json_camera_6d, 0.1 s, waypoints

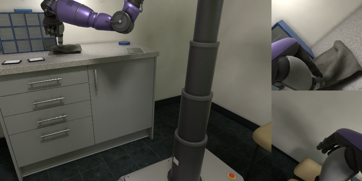R 844 -572 1109, 0 92 39, 89 -18 42, 168, tips 26 -18 216, 37 182 218, 7 183 219, -22 184 213, -49 181 180. L -566 -354 1449, -8 83 56, 35 54 -76, 0, tips 26 -65 219, 29 -90 220, 11 -79 110, -17 -75 98, -38 -73 89. Camera 1231, 0 -92 -39
{"right": {"position": [0.844, -0.572, 1.109], "rotation": [-0.461, -0.346, 0.817, 0.888, -0.178, 0.425], "gripper": 0.168, "thumb": [0.026, -0.018, 0.216], "index": [0.037, 0.182, 0.218], "middle": [0.007, 0.183, 0.219], "ring": [-0.022, 0.184, 0.213], "little": [-0.049, 0.181, 0.180]}, "left": {"position": [-0.566, -0.354, 1.449], "rotation": [0.933, -0.136, 0.334, 0.352, 0.544, -0.762], "gripper": 0.000, "thumb": [0.026, -0.065, 0.219], "index": [0.029, -0.090, 0.220], "middle": [0.011, -0.079, 0.110], "ring": [-0.017, -0.075, 0.098], "little": [-0.038, -0.073, 0.089]}}

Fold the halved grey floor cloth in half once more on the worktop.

{"right": {"position": [0.844, -0.572, 1.109], "rotation": [-0.461, -0.346, 0.817, 0.888, -0.178, 0.425], "gripper": 0.168, "thumb": [0.026, -0.018, 0.216], "index": [0.037, 0.182, 0.218], "middle": [0.007, 0.183, 0.219], "ring": [-0.022, 0.184, 0.213], "little": [-0.049, 0.181, 0.180]}, "left": {"position": [-0.568, -0.347, 1.452], "rotation": [0.860, -0.155, 0.486, 0.498, 0.464, -0.733], "gripper": 0.000, "thumb": [0.030, -0.104, 0.204], "index": [0.036, -0.053, 0.204], "middle": [0.011, -0.079, 0.110], "ring": [-0.018, -0.075, 0.098], "little": [-0.037, -0.072, 0.090]}}
